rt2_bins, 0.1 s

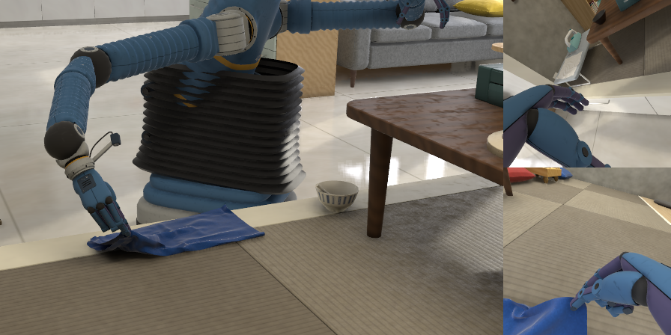R 243 -1172 86, 38 31 -87, 57 -82 -5, 0, tips 17 35 144, 15 50 143, 6 36 74, -9 33 64. L 703 -28 426, 0 0 -100, -100 0 0, 116, tips 15 27 139, 23 -111 142, 6 -111 142, -10 -112 137. Camera 992 -2520 749, -31 90 -32, 94 33 2

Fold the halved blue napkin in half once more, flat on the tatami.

0 134 135 140 124 135 128 255 128 128 128 128 128 128 128 128 128 128 128 128 128 128 128 128 128 128 0 128 128 128 128 128 128 128 128 128 128 128 128
